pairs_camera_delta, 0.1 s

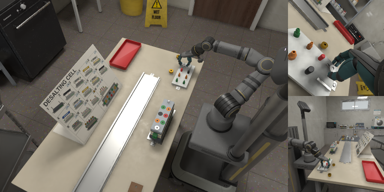R 250 -199 1391, 0 60 80, -91 -32 24, 27, tips 12 20 104, 20 59 105, 5 59 105. Base. Camera 1033, 0 -60 -80

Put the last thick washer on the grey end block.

position x=+0 y=+0 z=+1 grip=-1 thumb thumb_x=+0 thumb_y=+1 thumb_z=+0 index index_x=+0 index_y=-1 index_z=+0 middle middle_x=+0 middle_y=-1 middle_z=+0 | base forward=+0 left=+0 turn_left=+0.0
